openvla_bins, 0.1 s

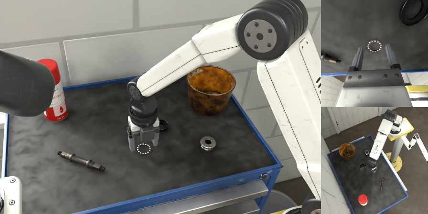R -44 96 868, -3 74 67, 95 -20 26, 52. Camera 679, 3 -74 -67

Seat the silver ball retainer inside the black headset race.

128 129 130 128 128 128 196
